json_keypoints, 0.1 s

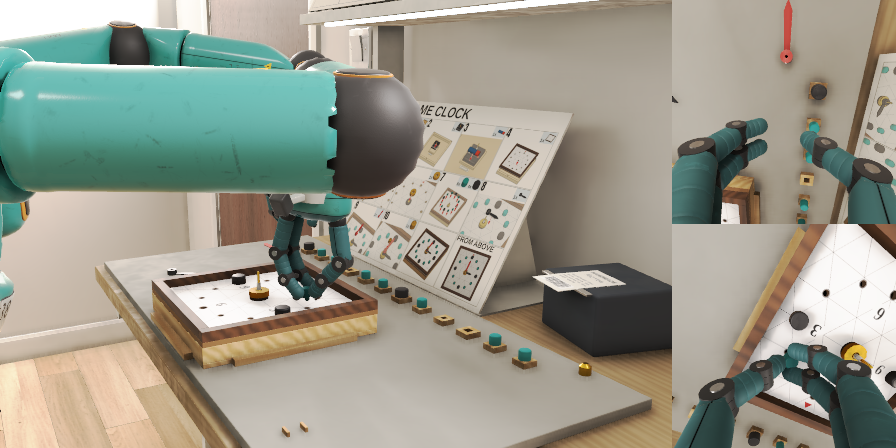R 480 -77 72, -4 6 -100, -56 82 7, 0, tips 0 -7 144, 12 12 147, -12 5 145. L 605 223 86, -10 -1 -100, 100 -1 -10, 31, tips 0 24 145, 12 -24 146, -12 -24 147. Base. Camera 121 -825 337, 45 86 -22, 88 -47 -1
{"right": {"points": [485.0, -85.0, 191.5, 485.9, -85.7, 71.1, 474.6, -69.2, 72.6], "thumb": [0.0, -6.7, 144.2], "index": [11.5, 11.6, 146.7], "middle": [-11.5, 5.4, 145.0]}, "left": {"points": [616.8, 224.2, 205.0, 630.3, 223.2, 83.1, 579.5, 223.6, 88.1], "thumb": [0.0, 24.4, 145.3], "index": [11.5, -23.7, 146.3], "middle": [-11.5, -23.7, 146.9]}, "base": [0.0, 0.0, 0.000]}

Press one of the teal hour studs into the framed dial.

{"right": {"points": [485.0, -85.0, 190.8, 485.8, -85.6, 70.4, 474.5, -69.2, 71.9], "thumb": [0.0, -1.9, 142.2], "index": [11.5, 4.9, 143.5], "middle": [-11.5, 3.1, 144.2]}, "left": {"points": [648.0, 252.9, 184.2, 663.9, 251.9, 62.6, 613.0, 252.4, 66.6], "thumb": [0.0, 24.4, 145.2], "index": [11.5, -23.8, 146.2], "middle": [-11.5, -23.8, 146.9]}, "base": [0.0, 0.1, 0.000]}
